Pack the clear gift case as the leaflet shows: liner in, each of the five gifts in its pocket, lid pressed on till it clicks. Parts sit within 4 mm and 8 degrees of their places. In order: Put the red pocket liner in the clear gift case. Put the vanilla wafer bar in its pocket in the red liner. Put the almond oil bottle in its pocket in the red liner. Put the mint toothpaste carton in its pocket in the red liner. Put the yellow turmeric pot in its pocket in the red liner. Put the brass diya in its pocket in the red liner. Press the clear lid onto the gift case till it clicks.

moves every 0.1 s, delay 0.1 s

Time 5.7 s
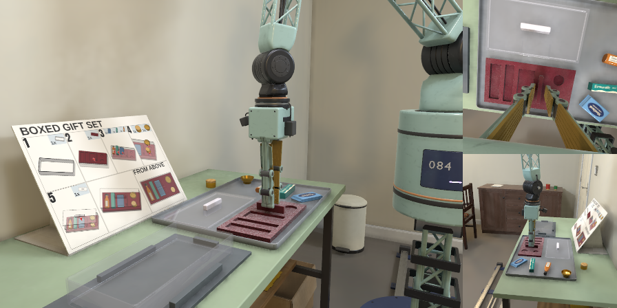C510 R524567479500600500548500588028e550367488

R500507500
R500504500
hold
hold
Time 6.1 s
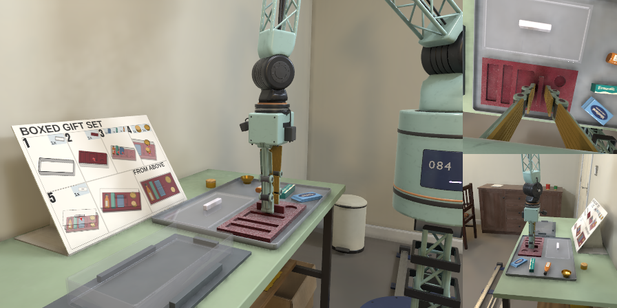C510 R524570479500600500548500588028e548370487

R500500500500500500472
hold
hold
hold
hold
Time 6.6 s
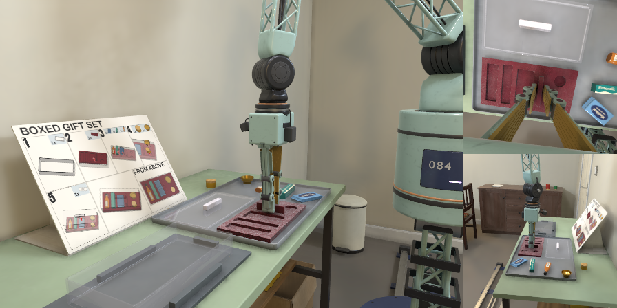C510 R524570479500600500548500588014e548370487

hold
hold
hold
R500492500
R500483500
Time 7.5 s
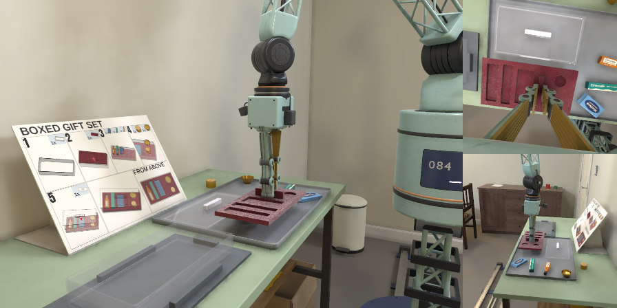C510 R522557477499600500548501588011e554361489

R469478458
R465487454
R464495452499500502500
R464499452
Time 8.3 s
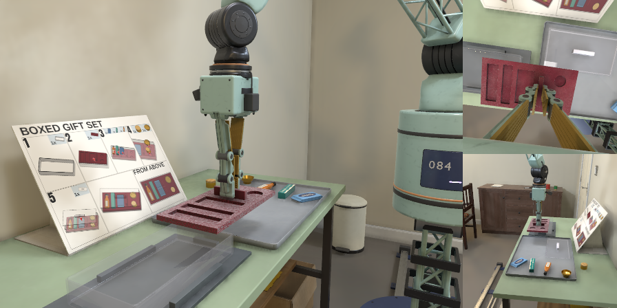C510 R495549440499600502548499587011e557367472

R464501452498500504500
R465501453498500504500
R467501456
R470502460
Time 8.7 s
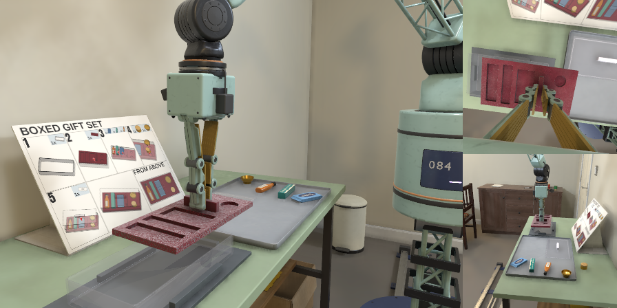C510 R481549420496600501549501587011e554377462

R475505467
R480507473
R487509482
R492509490
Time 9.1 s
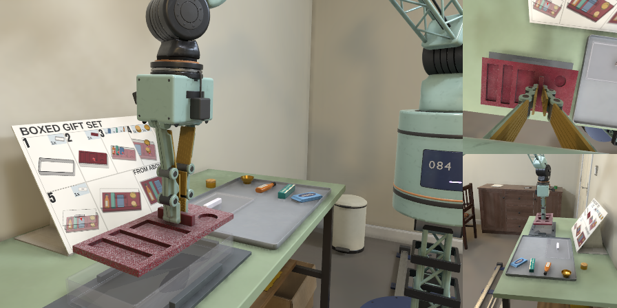C510 R471550407496600501549501587011e551387455

R496508496
R499505499
R500503501
R500502501
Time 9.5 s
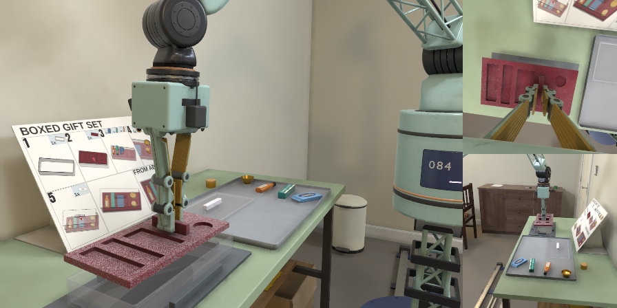C510 R470553406494600500549503587011e549391453

hold
R500501500
R500501500500500501500
hold
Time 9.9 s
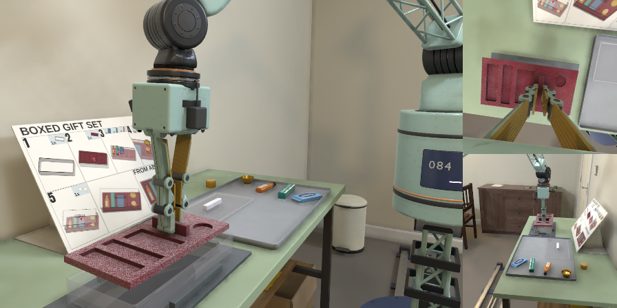C510 R470554406494600500549503587011e549391453

hold
R500499500
hold
R501501499
R502503499500499500500
R501504499
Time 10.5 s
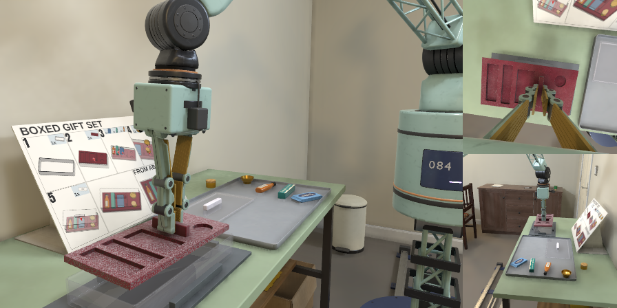C510 R470554406493600500548504587011e549390453

R500504500
R500504500
R501504500
R502504500
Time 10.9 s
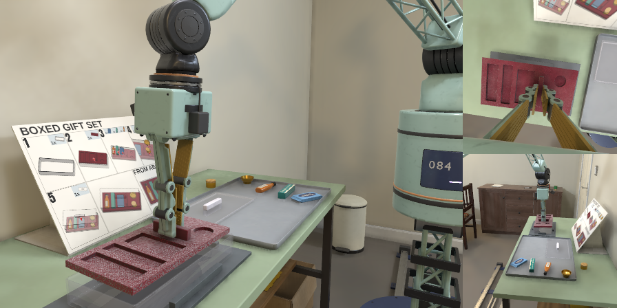C510 R470556406493600500548503588011e549391453

R503504501
R503504501
R502504500
R500505500
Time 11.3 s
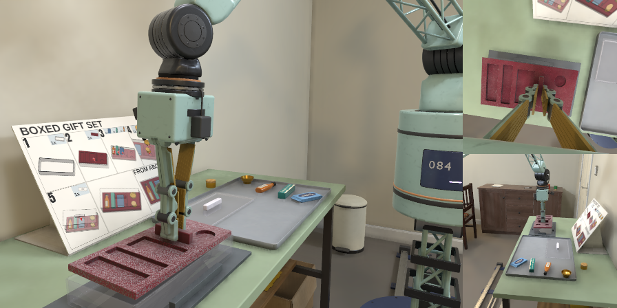C510 R471558406493600499548504588011e549392452

R500506500500500499500
R500506500500500498500
R499506500
R498506500500500498500
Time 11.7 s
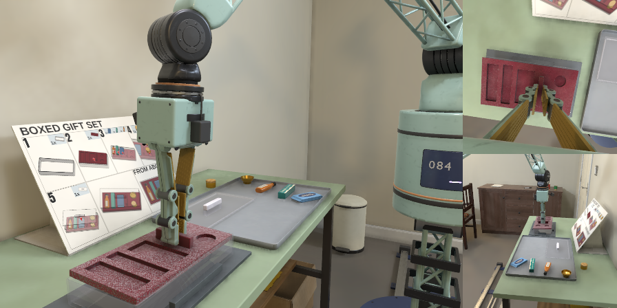C510 R471560406495600500548503588011e548394452

R499505500500500498500
R499505500500500498500
R499505500500500498500
R499505500
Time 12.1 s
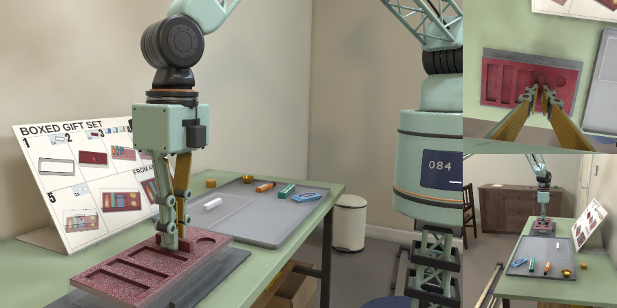C510 R471562406497600500548501588011e546397452

R499506500500500499500
R499505500
R499505500
R500505500499500500500
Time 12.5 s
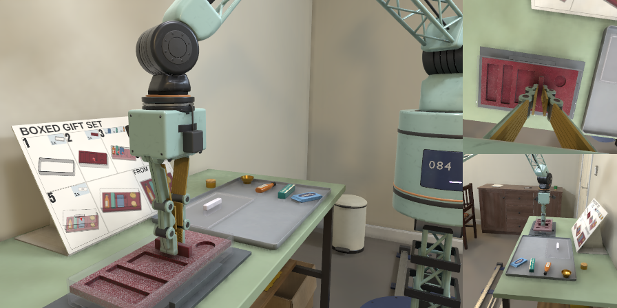C510 R471565406499600500548500588011e545400452

R500506500
R500505500
R500504500
R501504500
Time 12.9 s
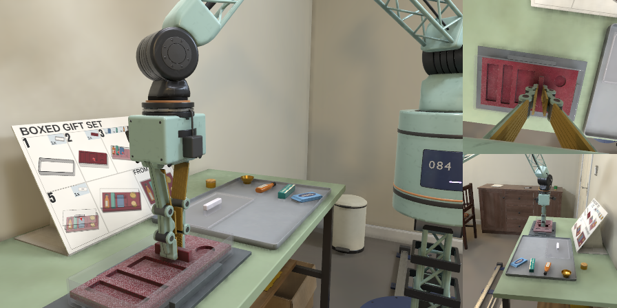C510 R470567406499600500548501588011e544401452

hold
R500502500
hold
hold
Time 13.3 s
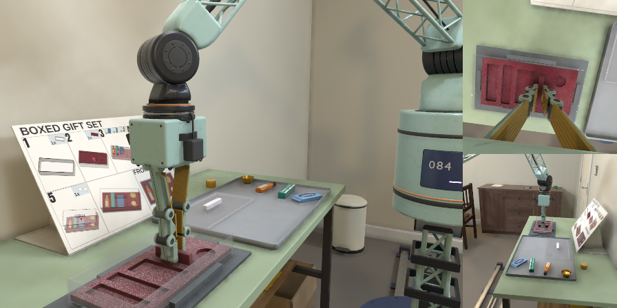C510 R471568406499600500548501588011e544402451

hold
R500500500500500500515
R500500500501500500507
hold
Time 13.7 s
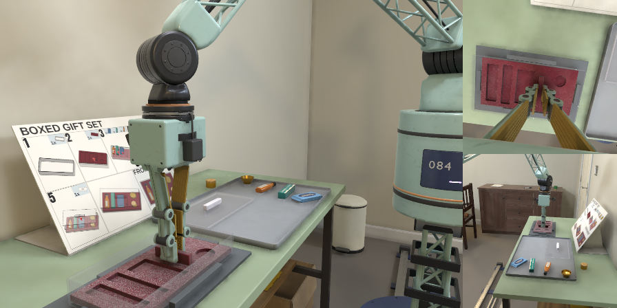C510 R470568406500600500548500588012e544402451

R500500500500500500500
R500500500
hold
hold
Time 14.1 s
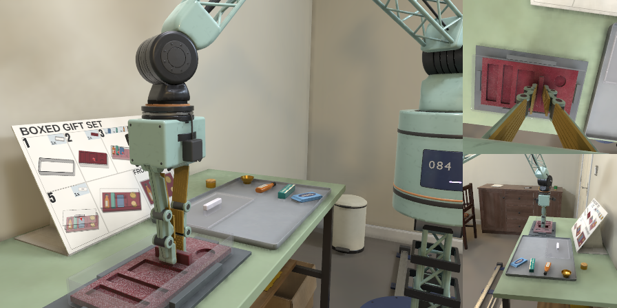C510 R470568406500600500548500588018e544402451

R500492500
R501484501
R504472504
R508468510500499500540
R519471524500498499540
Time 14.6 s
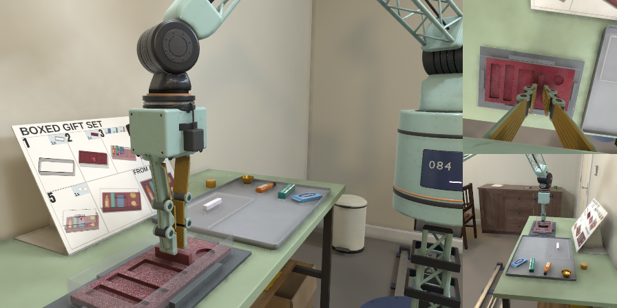C510 R471562406499600500548500588018e546398452

R529480537500496499540
R535490544501493499532
R537494546501491499500
R537499546501489498500
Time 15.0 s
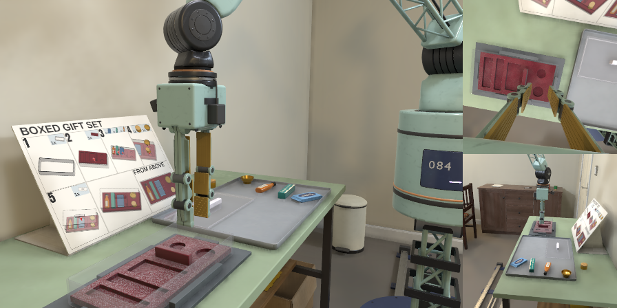C510 R481553420498600499543502590055e551381460

R537500547501487498500
R537500546502485498500
R537500546502484498500
R538500546502484498500
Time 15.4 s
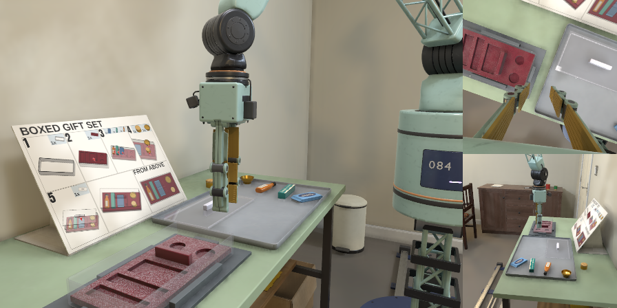C510 R496553439498600498526502597059e556369470

R537500546502483498500
R537500546502482498500
R537501546502482498500
R537500546502482498500
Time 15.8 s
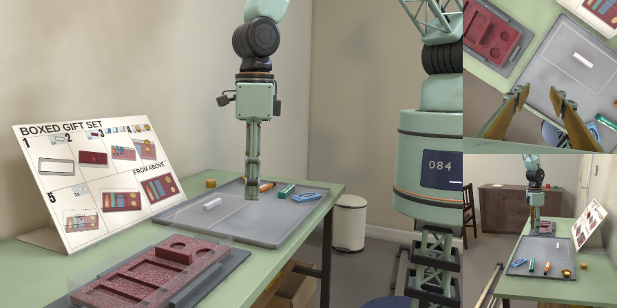C510 R512553458498600499501501600059e559361479

R537500546502482498500
R537501546502483498500
R537501546502485498500
R537501546501486498500
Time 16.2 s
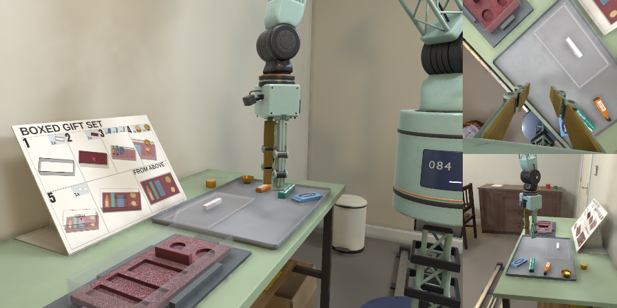C510 R527553477498600499476501597059e560355490

R537500546501487498500
R536502545501489498500
R536506543502491498500
R532511538501493499500
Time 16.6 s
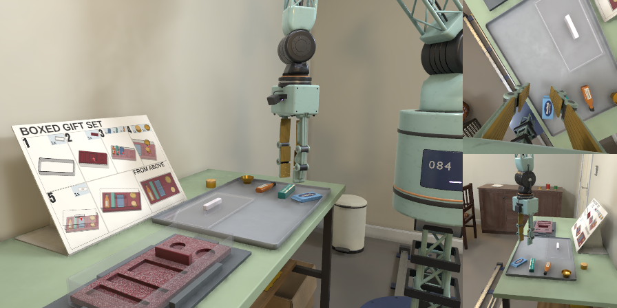C510 R542553497499600499458500591059e560351502

R528515532500495499500
R520519524
R511520518
R505517508
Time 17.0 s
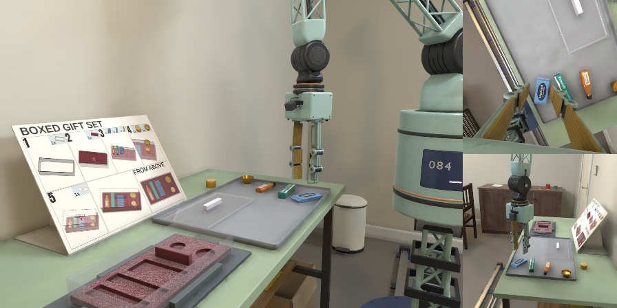C510 R553558510499600498451501587059e554356511

R501512503502500499500
R500506500
hold
R500500500
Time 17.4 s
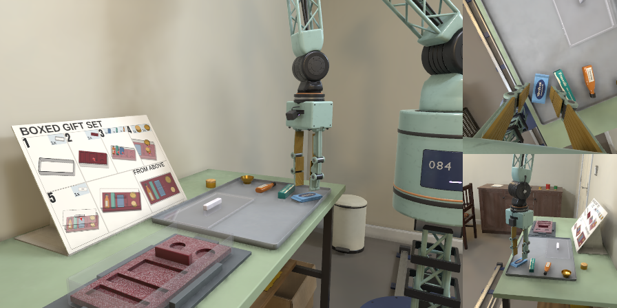C510 R555564512500600500451500587059e549361512

hold
hold
hold
R499505501
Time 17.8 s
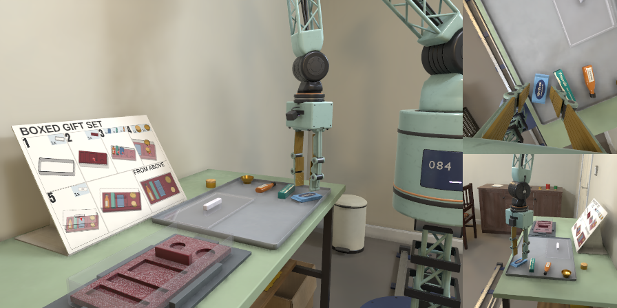C510 R555564512500600500451500587059e549361511

R498510501
R498513501
R499513501
R500511501
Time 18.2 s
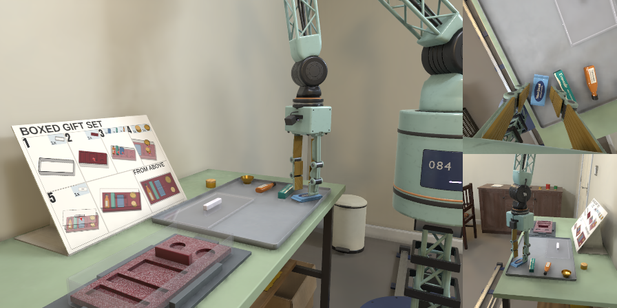C510 R554568513500600500451500587059e546365511

R500509500
R501506500
R500504500
hold
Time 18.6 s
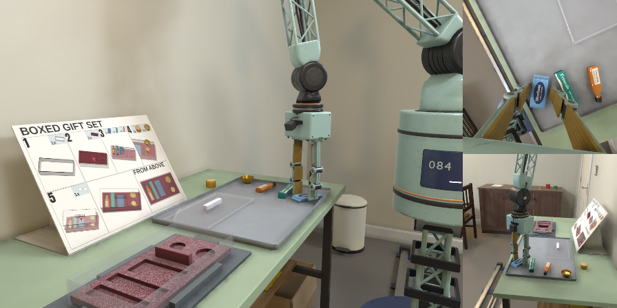C510 R554571513500600500451500587059e542369511

hold
R500500500500500500474
hold
hold
hold
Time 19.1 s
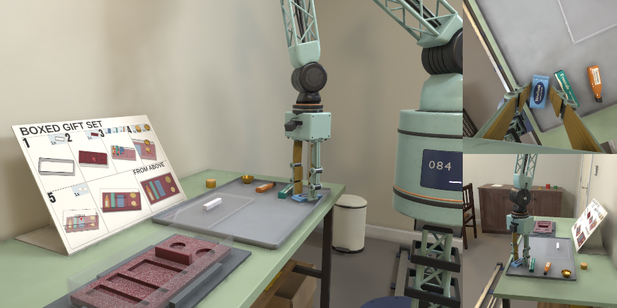C510 R554571513500600500451500587051e542369511

hold
hold
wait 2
R500492500
R500483499
